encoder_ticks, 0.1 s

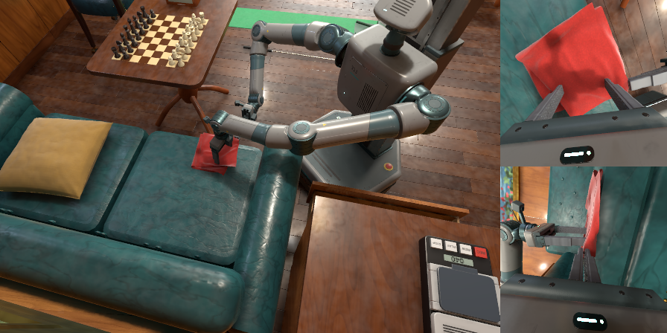R joints 35 70 -88 109 -104 -41 69, 553 -287 460, 80 60 0, 0 0 -100, 4. L joints 84 -20 -103 41 95 -73 -1, 659 -239 465, 5 -9 -99, -88 -47 0, 103. Torso joints 318. Camera 885 471 1604, -22 -44 -87, -85 52 -5
2446,2839,1047,3288,860,1585,2837,4,3008,1817,876,2516,3126,1220,2041,103,318

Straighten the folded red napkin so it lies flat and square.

2446,2838,1047,3286,859,1585,2839,4,3005,1816,871,2519,3120,1226,2048,104,317
